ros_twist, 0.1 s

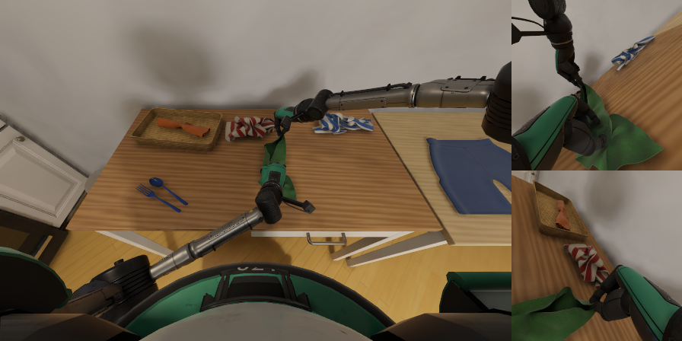R 602 -93 917, 8 6 -99, 81 57 10, 0, tips 8 41 123, 18 44 123, 7 45 63, -10 42 56, -22 42 51. L 435 -82 845, 41 -8 -91, -89 18 -42, 10, tips 15 -29 125, 15 -66 125, 6 -43 75, -10 -40 66, -21 -39 60. Base. Head 0 52. Camera 95 0 1375, 58 0 -82, 0 -100 0

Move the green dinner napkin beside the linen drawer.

right_twist: {linear: {x: 0.000, y: 0.000, z: 0.000}, angular: {x: 0.00, y: 0.00, z: 0.00}}
right_gripper: {position: 0.000}
right_thumb: {thumb_x: 0.000, thumb_y: 0.000, thumb_z: 0.000}
right_index: {index_x: 0.000, index_y: 0.000, index_z: 0.000}
right_middle: {middle_x: 0.000, middle_y: 0.000, middle_z: 0.000}
right_ring: {ring_x: 0.000, ring_y: 0.000, ring_z: 0.000}
right_little: {little_x: 0.000, little_y: 0.000, little_z: 0.000}
left_twist: {linear: {x: 0.000, y: 0.000, z: 0.000}, angular: {x: 0.00, y: 0.00, z: 0.00}}
left_gripper: {position: 0.004}
left_thumb: {thumb_x: 0.001, thumb_y: -0.014, thumb_z: 0.000}
left_index: {index_x: 0.000, index_y: 0.013, index_z: 0.000}
left_middle: {middle_x: 0.000, middle_y: 0.000, middle_z: 0.000}
left_ring: {ring_x: 0.000, ring_y: 0.000, ring_z: 0.000}
left_little: {little_x: 0.000, little_y: 0.000, little_z: 0.000}
cmd_vel: {linear: {x: 0.000, y: 0.000}, angular: {z: 0.00}}
head: {pan: 0.00, tilt: 0.00}
